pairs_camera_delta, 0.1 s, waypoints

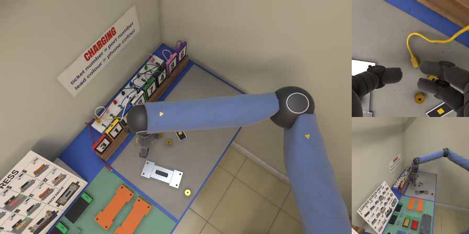R -122 112 1028, -5 33 94, 22 -92 33, 23, tips 0 -24 159, 15 23 160, -15 22 160. Base. Camera 1880, 1 -35 -94

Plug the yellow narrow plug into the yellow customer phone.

position x=+0 y=+0 z=+1 rotation rx=+0.0 ry=-0.7 rz=-2.1 grip=-1 thumb thumb_x=+0 thumb_y=+0 thumb_z=+0 index index_x=+0 index_y=+1 index_z=+0 middle middle_x=+0 middle_y=+1 middle_z=+0 | base forward=+0 left=+0 turn_left=+0.0
